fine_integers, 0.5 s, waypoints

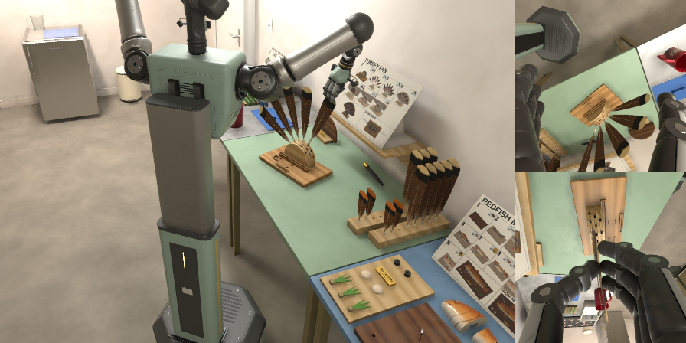R 515 -408 416, 3 26 -96, -85 51 11, 0, tips 0 -9 145, 23 7 146, 0 7 146, -23 6 147. L 479 199 564, 0 0 -100, 99 16 0, 126, tips 0 76 145, 23 -74 147, 0 -74 147, -23 -74 147. Base. Camera -1193 -636 1120, 80 26 -54, 32 -95 1
51462,-40767,41625,-14378,25935,3236,0,0,-908,14456,2303,661,14625,0,659,14613,-2303,594,14670,47884,19904,56353,-20366,-23905,78,12610,0,7575,14485,2303,-7408,14653,0,-7408,14653,-2303,-7408,14653,0,0,0

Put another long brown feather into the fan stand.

51729,-40602,41457,-14377,25933,3239,4,0,-274,14211,2303,280,14475,0,330,14487,-2303,132,14486,47872,19906,56355,-20369,-23909,95,12610,0,7575,14485,2303,-7408,14653,0,-7408,14653,-2303,-7408,14653,22,-2,-2
